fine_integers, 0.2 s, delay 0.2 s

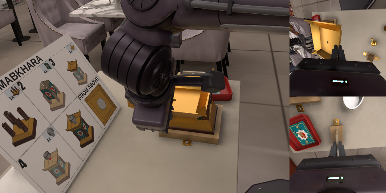R 557 -135 853, 0 0 -100, 100 4 0, 6. L 416 357 997, 2 -62 -79, -2 78 -62, 2. Camera 297 763 1296, 31 -79 -53, -94 -32 -8
55735,-13530,85339,21785,22606,28,569,41642,35736,99702,-455,29588,-10259,197

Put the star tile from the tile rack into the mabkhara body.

55673,-13463,85784,21786,22610,16,3,41636,35739,99750,-454,29559,-10339,23
